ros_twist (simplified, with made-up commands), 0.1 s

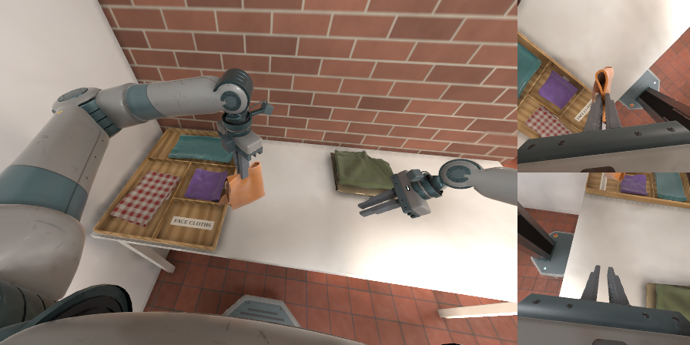R 491 -304 1004, 1 53 -85, 100 -3 0, 18. L 492 110 1130, -1 0 -100, -65 -76 0, 7. Base. Head 8 50. Camera 132 9 1577, 63 9 -77, 14 -99 0

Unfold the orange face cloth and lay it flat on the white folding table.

right_twist: {linear: {x: 0.076, y: 0.089, z: 0.026}, angular: {x: 0.43, y: -0.05, z: -0.05}}
right_gripper: {position: 0.014}
left_twist: {linear: {x: 0.065, y: -0.018, z: 0.008}, angular: {x: 0.01, y: 0.01, z: -0.65}}
left_gripper: {position: 0.005}
cmd_vel: {linear: {x: 0.000, y: 0.000}, angular: {z: 0.00}}
head: {pan: 0.00, tilt: 0.00}
